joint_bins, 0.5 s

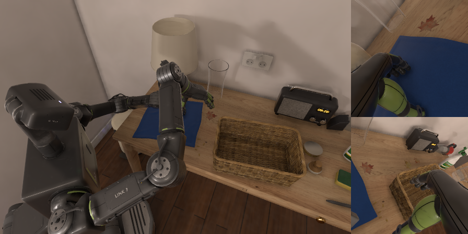R joints 113 6 -77 71 -107 97 -117, 539 36 269, 0 0 -100, 100 0 0, 96, tips 15 -12 123, 21 106 124, 4 106 125, -13 107 122, -28 104 102. L joints 51 35 -41 110 26 -105 61, 534 223 17, 4 1 -100, -92 -39 -4, 80, tips 15 0 125, 21 -94 125, 4 -94 125, -13 -95 122, -28 -96 107. Torso joints 226. Camera 263 -506 863, 23 64 -73, 93 -36 -3

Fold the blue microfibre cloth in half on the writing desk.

128 128 128 128 128 128 128 255 128 128 128 128 128 128 128 128 128 128 128 128 128 128 128 124 132 129 138 135 133 121 176 128 120 129 128 132 128 128 130 128 128 133 128 128 132 130 128
